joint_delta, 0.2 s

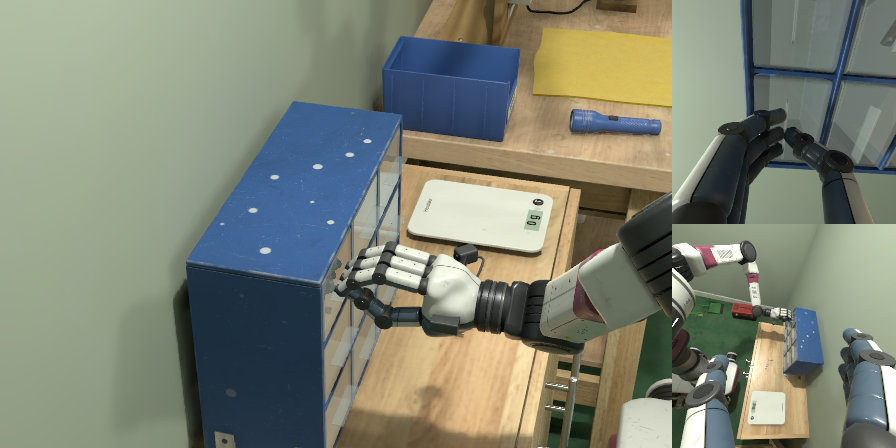R joints 161 49 49 91 -8 -70 18, 440 -154 711, 13 81 -57, 94 7 32, 126, tips 0 -75 145, 23 74 147, 0 74 147, -23 74 147. L joints 93 57 37 113 -42 74 -41, 598 341 252, 100 0 0, 0 0 -100, 0, tips 0 9 144, 23 -6 146, 0 -6 146, -23 -6 146. Torso joints 320. Camera 325 1346 1040, 23 -80 -56, -96 -27 -1

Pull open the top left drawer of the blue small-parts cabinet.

R501500500501500500501500 L501509494514494507496500t500477487i500513494m500513494r500513494
